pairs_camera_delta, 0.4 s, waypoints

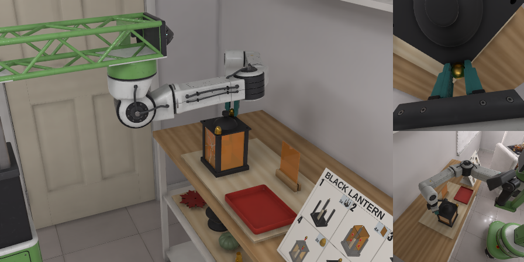R 145 -77 1827, 1 90 44, -94 -14 31, 24. Base. Camera 949, -1 -90 -44

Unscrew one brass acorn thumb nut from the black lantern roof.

position x=+0 y=+0 z=+1 rotation rx=+0.0 ry=+0.0 rz=+0.1 grip=+15 | base forward=+0 left=+0 turn_left=+0.0
